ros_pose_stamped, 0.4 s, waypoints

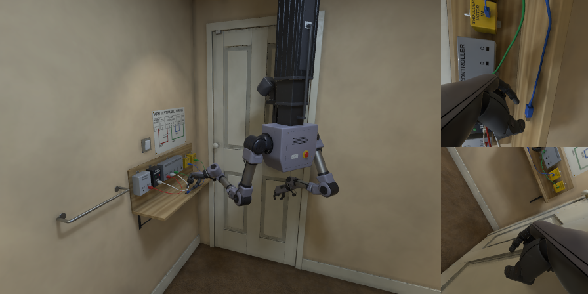R 300 -230 677, 38 -19 -90, 63 77 11, 15, tips 14 25 124, 22 67 126, 5 43 74, -11 40 66, -27 38 59. L 462 463 863, -15 73 -67, -93 -33 -16, 18, tips 15 -23 124, 22 -69 126, 5 -43 74, -11 -40 66, -27 -38 59. Base. Camera -990 1017 1532, 85 -47 -24, -49 -87 0
right_pose: {position: {x: 0.3002, y: -0.2304, z: 0.6773}, orientation: {x: 0.338, y: 0.915, z: -0.022, w: 0.218}}
right_gripper: {position: 0.0155}
right_thumb: {thumb_x: 0.0144, thumb_y: 0.0250, thumb_z: 0.1244}
right_index: {index_x: 0.0223, index_y: 0.0674, index_z: 0.1260}
right_middle: {middle_x: 0.0050, middle_y: 0.0434, middle_z: 0.0738}
right_ring: {ring_x: -0.0113, ring_y: 0.0399, ring_z: 0.0662}
right_little: {little_x: -0.0271, little_y: 0.0381, little_z: 0.0593}
left_pose: {position: {x: 0.4622, y: 0.4628, z: 0.8626}, orientation: {x: -0.765, y: 0.499, z: 0.285, w: 0.290}}
left_gripper: {position: 0.0182}
left_thumb: {thumb_x: 0.0149, thumb_y: -0.0231, thumb_z: 0.1242}
left_index: {index_x: 0.0225, index_y: -0.0694, index_z: 0.1255}
left_middle: {middle_x: 0.0050, middle_y: -0.0433, middle_z: 0.0738}
left_ring: {ring_x: -0.0113, ring_y: -0.0400, ring_z: 0.0657}
left_little: {little_x: -0.0270, little_y: -0.0376, little_z: 0.0594}
base: {forward: 0.0000, left: 0.0000, turn_left: 0.000}

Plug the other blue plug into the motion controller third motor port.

right_pose: {position: {x: 0.3002, y: -0.2300, z: 0.6773}, orientation: {x: 0.338, y: 0.915, z: -0.022, w: 0.218}}
right_gripper: {position: 0.0163}
right_thumb: {thumb_x: 0.0142, thumb_y: 0.0247, thumb_z: 0.1240}
right_index: {index_x: 0.0227, index_y: 0.0680, index_z: 0.1255}
right_middle: {middle_x: 0.0050, middle_y: 0.0434, middle_z: 0.0739}
right_ring: {ring_x: -0.0113, ring_y: 0.0399, ring_z: 0.0659}
right_little: {little_x: -0.0274, little_y: 0.0379, little_z: 0.0588}
left_pose: {position: {x: 0.4684, y: 0.4737, z: 0.8381}, orientation: {x: -0.765, y: 0.499, z: 0.285, w: 0.291}}
left_gripper: {position: 0.0185}
left_thumb: {thumb_x: 0.0150, thumb_y: -0.0232, thumb_z: 0.1242}
left_index: {index_x: 0.0227, index_y: -0.0698, index_z: 0.1253}
left_middle: {middle_x: 0.0050, middle_y: -0.0436, middle_z: 0.0735}
left_ring: {ring_x: -0.0115, ring_y: -0.0403, ring_z: 0.0656}
left_little: {little_x: -0.0273, little_y: -0.0377, little_z: 0.0592}
